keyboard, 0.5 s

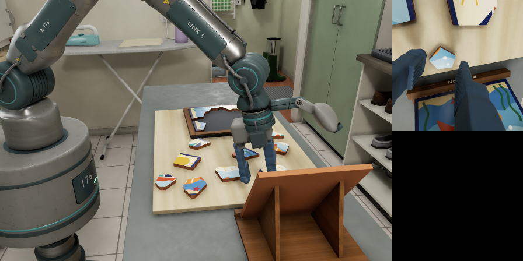R 160 431 633, 23 97 -5, 93 -23 -27, 45. Base. Camera 1355, -1 44 90, 100 2 0

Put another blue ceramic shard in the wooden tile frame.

> d1 f1 s2 e1
